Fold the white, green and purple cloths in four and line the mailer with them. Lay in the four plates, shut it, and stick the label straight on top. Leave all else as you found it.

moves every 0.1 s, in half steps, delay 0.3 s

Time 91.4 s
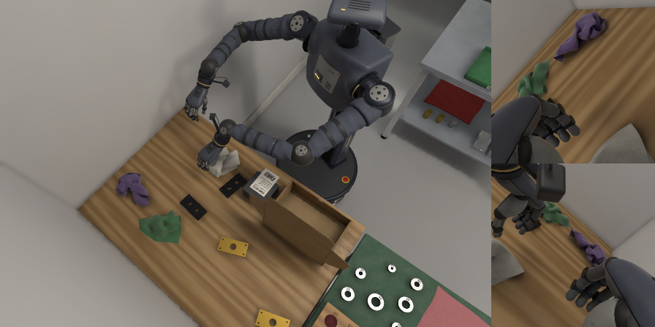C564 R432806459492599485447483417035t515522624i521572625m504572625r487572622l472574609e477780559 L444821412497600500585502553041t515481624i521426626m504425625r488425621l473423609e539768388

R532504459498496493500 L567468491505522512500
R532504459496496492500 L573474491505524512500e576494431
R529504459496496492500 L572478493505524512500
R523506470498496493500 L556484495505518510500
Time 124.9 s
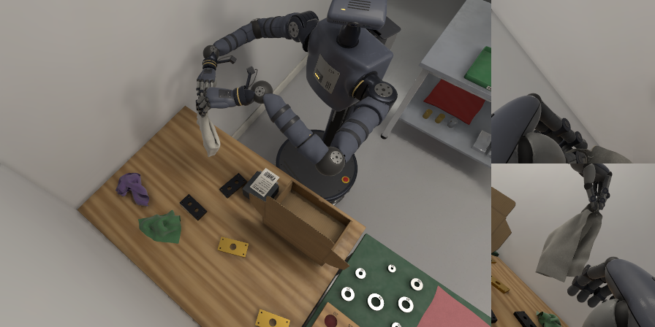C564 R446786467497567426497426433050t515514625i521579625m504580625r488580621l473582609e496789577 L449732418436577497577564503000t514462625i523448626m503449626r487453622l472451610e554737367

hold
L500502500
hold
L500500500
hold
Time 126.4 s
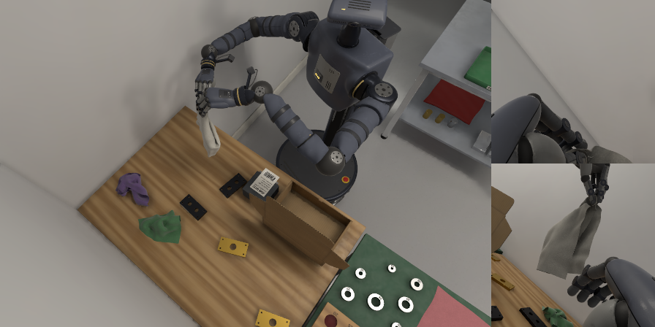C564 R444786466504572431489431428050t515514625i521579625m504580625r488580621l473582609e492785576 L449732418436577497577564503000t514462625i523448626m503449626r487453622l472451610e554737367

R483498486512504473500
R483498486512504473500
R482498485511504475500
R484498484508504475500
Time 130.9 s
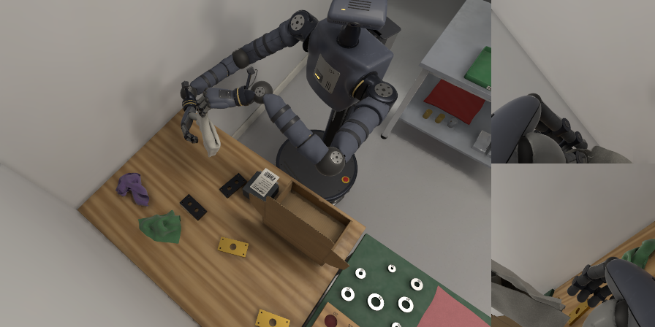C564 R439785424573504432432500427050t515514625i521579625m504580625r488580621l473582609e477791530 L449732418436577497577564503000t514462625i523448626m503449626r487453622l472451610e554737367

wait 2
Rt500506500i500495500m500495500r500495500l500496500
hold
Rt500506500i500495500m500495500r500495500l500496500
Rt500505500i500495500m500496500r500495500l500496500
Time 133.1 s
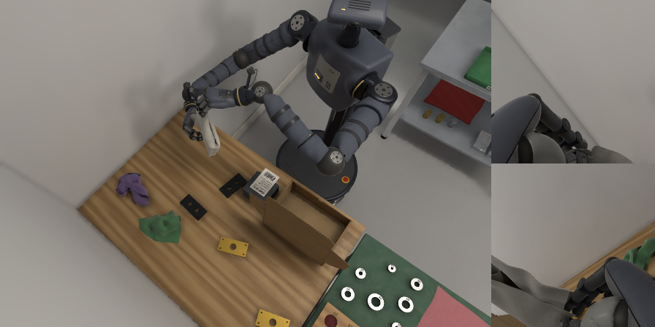C564 R440785423573504432432500427001t515539625i521553626m504557626r488553622l472556610e477792530 L449732418436577497577564503000t514462625i523448626m503449626r487453622l472451610e554737367

Rt501503499i499498499m500495500
Rt501505498i499497499m500500499
Rt502515496i499491497m500497499
Rt503523492i499487495m501495498
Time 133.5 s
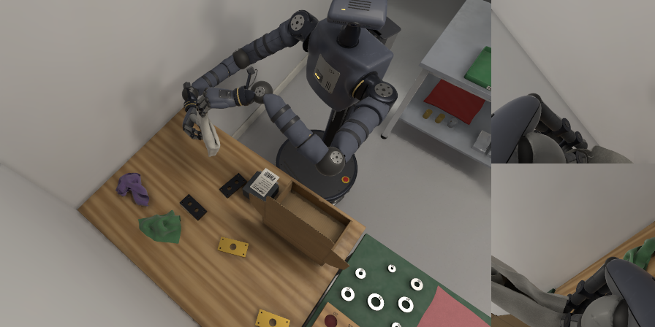C564 R440785423573504432432500427000t514540626i522552626m504550626r487548622l473550610e477792530 L449732418436577497577564503000t514462625i523448626m503449626r487453622l472451610e554737367

Rt504527489i498484493m501493497
Ri498484493
Rt504524490
hold
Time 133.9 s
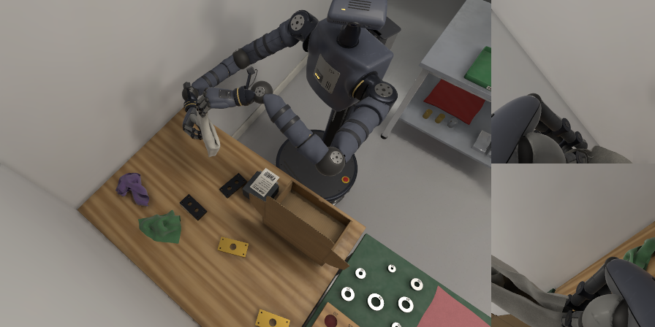C564 R440785423573504432432500427000t514544625i522552626m504549625r488547622l473549610e477792530 L449732418436577497577564503000t514462625i523448626m503449626r487453622l472451610e554737367

hold
hold
hold
hold
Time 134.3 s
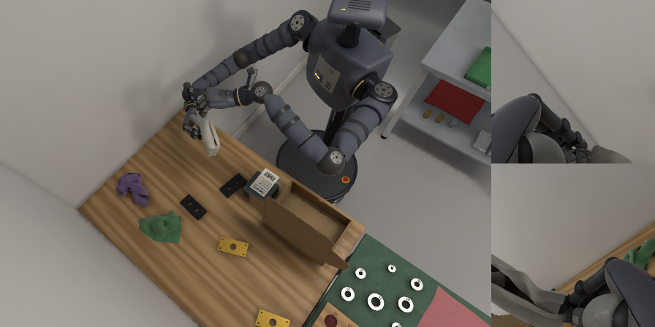C564 R440785423573504432432500427000t515549624i525550625m504549625r488547622l473549610e477792530 L449732418436577497577564503000t514462625i523448626m503449626r487453622l472451610e554737367

hold
hold
hold
hold
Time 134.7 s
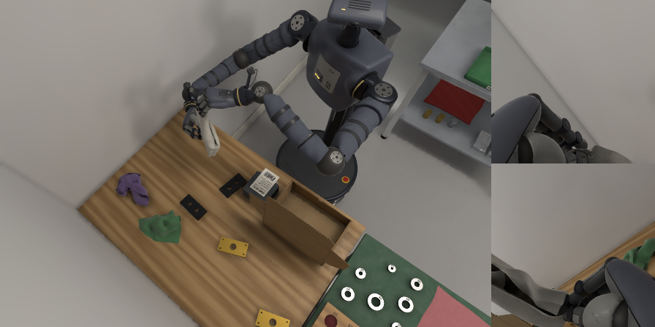C564 R440785423573504432432500427000t515549624i526549625m504550625r488547622l473549610e477792530 L449732418436577497577564503000t514462625i523448626m503449626r487453622l472451610e554737367

R497494503502500501500 L504500498501500498500
R491488508502502504500 L508502494504500495500
R481478516504504508500 L517504489508498491500
R472470521504506511500 L524508484513498488500
R468462525505506512500 L527508484514498486500
R469460524507506514500 L525510482514498486500
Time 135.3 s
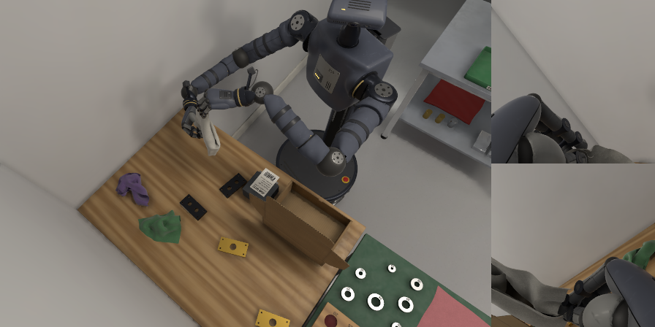C564 R438783425572507431431499428000t515549624i526549625m504550626r488547622l473549610e476790532 L451733416439579499579561506000t514462625i523448626m503449626r487453622l472451610e556737366

R473458522507506514500 L524512484514498486500
R477458518505506512500 L523514485516498487500
R484458513505504512500 L520516488516498487500
R489456509505504512500 L517516489516498487500
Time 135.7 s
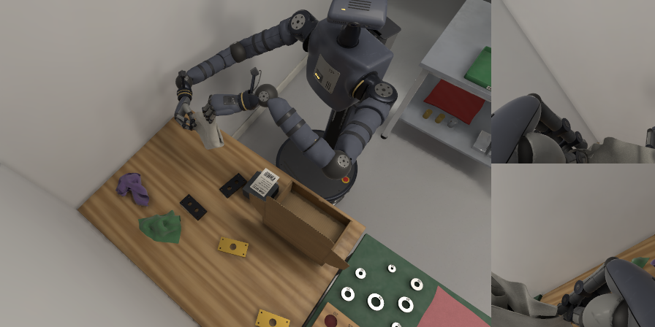C564 R431775430568517428428495431000t515549624i526549625m504550626r488547622l473549610e472784536 L457735413447585507585552513000t514462625i523448626m503449626r487453622l472451610e560738363

R495456503505504512500 L515516492516500487500
R499456502505504512500e485466511 L514518493517500489500
R499452502507502511500 L511522493519498490500
R500452500507502511500 L511524493518498491500
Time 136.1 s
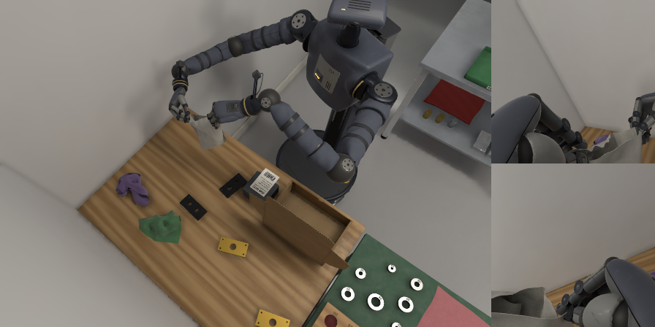C564 R428766432564526427427491433000t515550624i526549625m504550626r488547622l473549610e470778538 L461739411455588517589542520000t514462625i523448626m503449626r487453622l472451610e563739361

R501452498507502511500 L510524495519500493500
R501450498505502512500 L510526495521498494500
R500448500505502512500 L511528493521498494500
R502448501505502510500 L511532496519498496500
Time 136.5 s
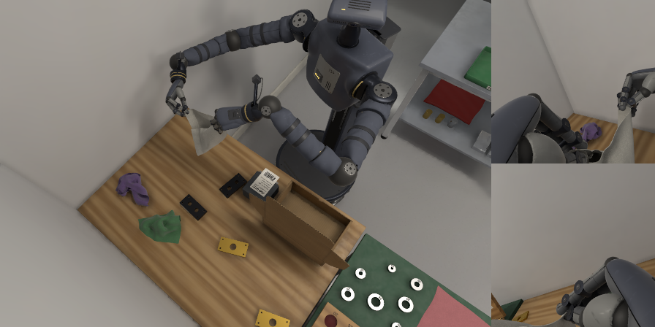C564 R428756432560535428426488434000t515550623i526549625m504550626r488547622l473549610e467771539 L463744410461587529591532525000t514462625i523448626m503449626r487453622l472451610e565743359

R502448501505502510500 L508534496521498497500
R502446501507500511500 L508536496523498498500
R502446501505500510500 L505538497523496498500e522528492
R501450498505500510500 L504538498521496497500
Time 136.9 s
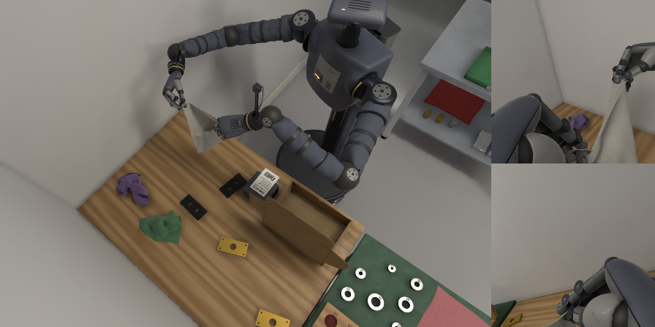C564 R428745432556542428426485434000t514550623i526549625m504550626r488547622l473549610e465764539 L465751410463583542592525531000t514462625i523448626m503449626r487453622l472451610e569750358

R500462500505502507500e494466498 L503528500517498499500
R499474502 L500516500510498501500
R500488503 L500508500
hold
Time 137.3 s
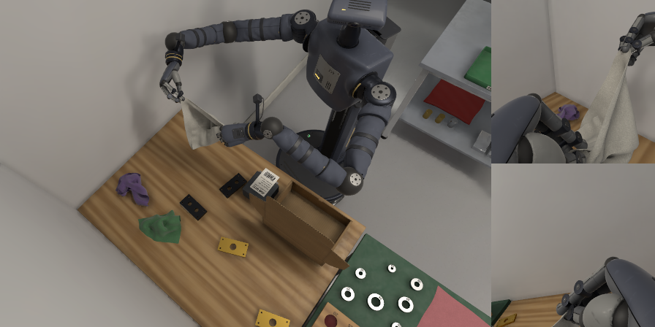C564 R428735432552549430427483434000t514550623i526549625m504550626r488547622l473549610e463756537 L466758410463576553591518537000t514461625i522448626m503450626r487453622l472451610e572756357

hold
R500498500
hold
hold
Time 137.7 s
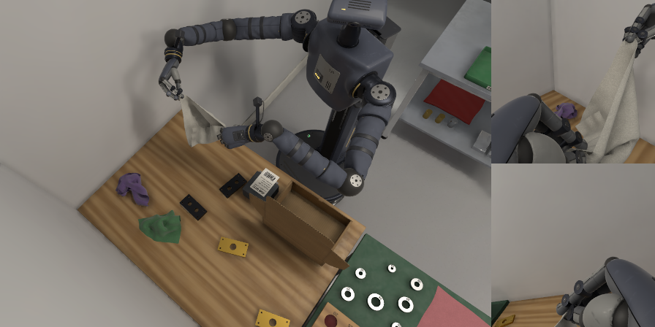C564 R428734432552549430427483434000t514550623i526549625m504550626r488547622l473549610e463755537 L466759410463575554591518538000t515460625i523448626m503450626r487453622l472451610e573757357

hold
L502498501
R500498500
hold
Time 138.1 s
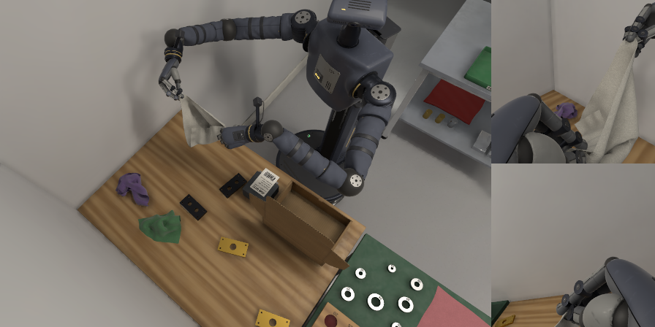C564 R428734432552549430427483434000t514550623i526549625m504550626r488547622l473549610e463755537 L466759410463575554591518538000t515460625i523448626m503451626r487453622l472451610e573757357

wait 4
L506504500503502500500
L511508499504502501500t503476489i497513494m501503497r499495501l499496501
L517516499507502504500t501498497i499492501m500488500r499482502l498483502
L520522501508502506500t501521500i499480501m500474500r499473501l499475501
